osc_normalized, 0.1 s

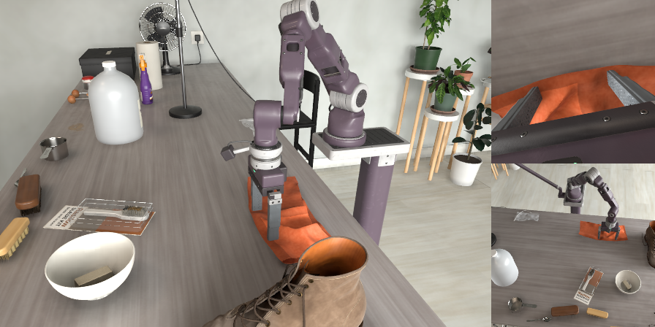R 434 275 14, -1 0 -100, 5 -100 0, 110. Camera 631 966 510, -19 -88 -44, -98 22 0

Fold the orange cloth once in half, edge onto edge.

[0.009, -0.002, 0.000, 0.000, 0.000, 0.000, -1.00]
